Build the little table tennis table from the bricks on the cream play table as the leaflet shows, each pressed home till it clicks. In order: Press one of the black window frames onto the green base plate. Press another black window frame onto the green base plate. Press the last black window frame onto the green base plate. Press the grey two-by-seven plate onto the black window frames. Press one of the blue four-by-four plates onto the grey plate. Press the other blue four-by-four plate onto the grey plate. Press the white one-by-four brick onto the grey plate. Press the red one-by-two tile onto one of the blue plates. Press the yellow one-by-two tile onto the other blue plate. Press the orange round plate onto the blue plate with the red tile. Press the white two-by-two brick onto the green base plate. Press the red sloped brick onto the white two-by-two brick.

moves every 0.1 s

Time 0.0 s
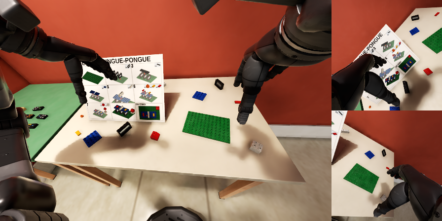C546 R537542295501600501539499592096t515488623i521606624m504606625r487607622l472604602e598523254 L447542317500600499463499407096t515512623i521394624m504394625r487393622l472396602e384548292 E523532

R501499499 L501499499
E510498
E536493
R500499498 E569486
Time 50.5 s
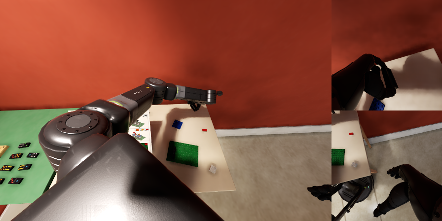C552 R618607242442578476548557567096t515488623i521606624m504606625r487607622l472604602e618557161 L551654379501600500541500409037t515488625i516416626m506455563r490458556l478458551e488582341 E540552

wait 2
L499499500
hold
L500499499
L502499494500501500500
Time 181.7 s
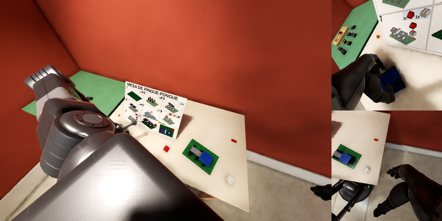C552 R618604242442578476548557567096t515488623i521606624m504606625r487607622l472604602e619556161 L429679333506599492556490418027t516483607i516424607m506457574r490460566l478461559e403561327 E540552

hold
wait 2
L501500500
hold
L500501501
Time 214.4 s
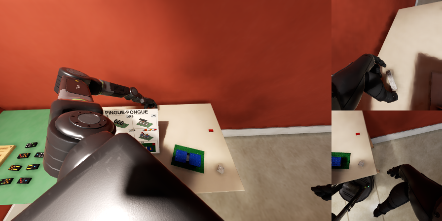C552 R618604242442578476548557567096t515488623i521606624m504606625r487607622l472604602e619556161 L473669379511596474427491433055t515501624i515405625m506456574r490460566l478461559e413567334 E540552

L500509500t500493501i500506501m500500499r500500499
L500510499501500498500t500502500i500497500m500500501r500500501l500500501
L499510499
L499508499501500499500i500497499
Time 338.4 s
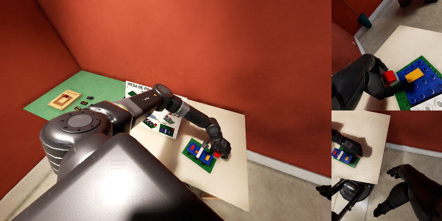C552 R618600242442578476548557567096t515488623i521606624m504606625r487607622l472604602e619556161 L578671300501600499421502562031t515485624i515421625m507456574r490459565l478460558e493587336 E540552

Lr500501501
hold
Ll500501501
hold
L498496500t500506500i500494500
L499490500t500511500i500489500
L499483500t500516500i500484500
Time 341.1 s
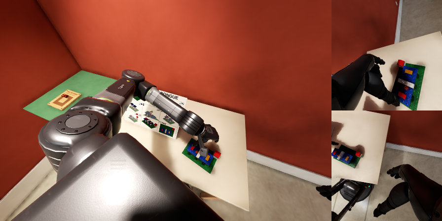C552 R618600242442578476548557567096t515488623i521606624m504606625r487607622l472604602e619556161 L550635303501600499401501483072t515512623i515394624m507456574r490460566l478461560e463577348 E540552

L487493501500490501500
L491495501500493501500
hold
L498499500
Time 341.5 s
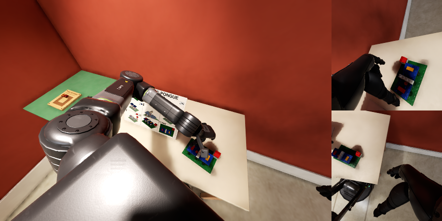C552 R618600242442578476548557567096t515488623i521606624m504606625r487607622l472604602e619556161 L546633303500600499404500470072t515512623i515394624m507456574r490460566l478461560e462578347 E540552

hold
L499499500
hold
hold
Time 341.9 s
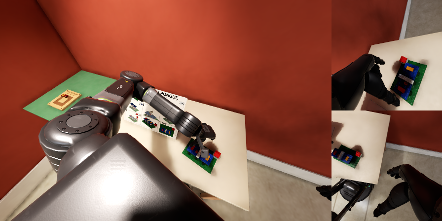C552 R618600242442578476548557567096t515488623i521606624m504606625r487607622l472604602e619556161 L545633303499600499404499471072t515512623i515394624m507456574r490460566l478461560e462578347 E540552

hold
hold
hold
hold
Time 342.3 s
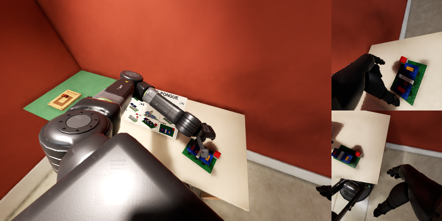C552 R618600242442578476548557567096t515488623i521606624m504606625r487607622l472604602e619556161 L546633303499600499404499471072t515512623i515394624m507456574r490460566l478461560e462578347 E540552

done
